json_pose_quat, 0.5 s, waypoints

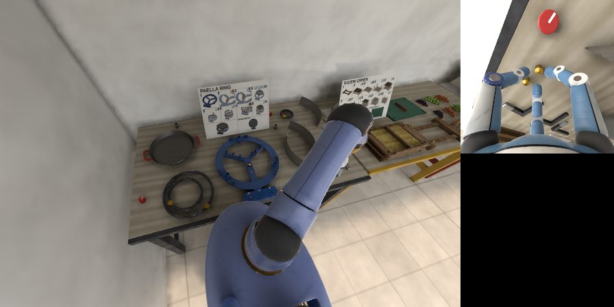R 318 -472 45, 0 1 -100, 100 9 0, 29, tips 0 -23 147, 20 12 147, -20 11 146. Base. Camera 11 132 807, 57 -15 -81, -25 -97 0
{"arm": {"position": [0.318, -0.472, 0.045], "rotation": [0.005, -0.676, -0.737, -0.003], "gripper": 0.029, "thumb": [0.000, -0.023, 0.147], "index": [0.020, 0.012, 0.147], "middle": [-0.020, 0.011, 0.146]}, "base": [0.000, 0.000, 0.000]}

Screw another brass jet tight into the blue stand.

{"arm": {"position": [0.322, -0.469, 0.016], "rotation": [0.001, -0.674, -0.738, -0.001]}}
